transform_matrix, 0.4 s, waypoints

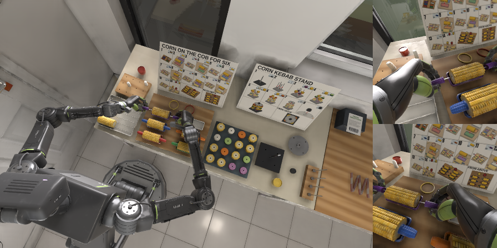R 545 -213 42, 0 53 -85, 100 1 1, 9, tips 16 35 124, 24 61 126, 6 56 125, -11 43 56, -22 42 51. L 539 -10 45, 3 -52 -86, -100 -5 -1, 12, tips 15 -34 124, 24 -62 125, 6 -60 125, -10 -43 56, -22 -42 51. Base. Camera 241 -380 1159, 25 9 -96, 33 -94 0
right matrix: -0.018 1.000 0.003 0.545 0.848 0.014 0.529 -0.213 0.529 0.012 -0.849 0.042; gripper: 0.009; thumb: 0.016 0.035 0.124; index: 0.024 0.061 0.126; middle: 0.006 0.056 0.125; ring: -0.011 0.043 0.056; little: -0.022 0.042 0.051
left matrix: 0.042 -0.999 0.032 0.539 -0.855 -0.052 -0.516 -0.010 0.517 -0.006 -0.856 0.045; gripper: 0.012; thumb: 0.015 -0.034 0.124; index: 0.024 -0.062 0.125; middle: 0.006 -0.060 0.125; ring: -0.010 -0.043 0.056; little: -0.022 -0.042 0.051
base: 0.000 0.000 0.000

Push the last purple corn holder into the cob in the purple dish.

right matrix: 0.024 0.999 0.024 0.547 0.821 -0.033 0.570 -0.215 0.570 0.006 -0.821 0.041; gripper: 0.000; thumb: 0.019 0.046 0.121; index: 0.022 0.051 0.122; middle: 0.006 0.054 0.124; ring: -0.011 0.043 0.055; little: -0.021 0.041 0.052
left matrix: 0.041 -0.999 0.033 0.539 -0.851 -0.053 -0.522 -0.009 0.523 -0.007 -0.852 0.046; gripper: 0.000; thumb: 0.017 -0.046 0.120; index: 0.023 -0.056 0.123; middle: 0.006 -0.056 0.123; little: -0.022 -0.042 0.050
